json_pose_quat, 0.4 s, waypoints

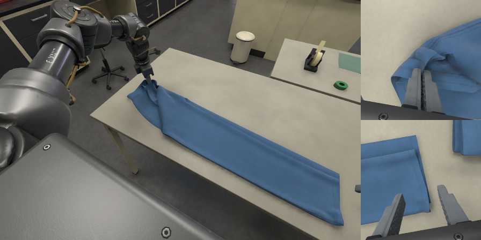R 484 -363 141, 26 -1 -97, 0 -100 1, 50. L 632 523 75, 13 1 -99, -54 -83 -8, 3. Base. Head 30 52. Camera 115 37 626, 53 31 -79, 50 -87 0
{"right": {"position": [0.484, -0.363, 0.141], "rotation": [0.003, 0.992, 0.000, 0.130], "gripper": 0.050}, "left": {"position": [0.632, 0.523, 0.075], "rotation": [0.024, -0.956, 0.287, -0.063], "gripper": 0.003}, "base": [0.000, 0.000, 0.000], "head": [0.523, 0.906]}

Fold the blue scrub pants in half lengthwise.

{"right": {"position": [0.484, -0.362, 0.141]}, "left": {"position": [0.633, 0.528, 0.077], "rotation": [0.021, -0.950, 0.304, -0.068]}}
